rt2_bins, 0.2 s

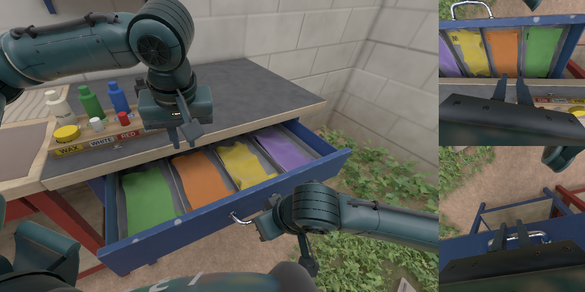R 355 -8 726, 26 25 -93, -70 72 0, 20. L 365 192 931, 23 13 -97, -48 88 0, 20. Base. Head 19 41. Camera 109 27 1178, 71 24 -66, 32 -95 0

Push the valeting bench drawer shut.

0 145 145 129 139 119 129 208 128 128 128 128 128 128 208 128 128 128 128 128
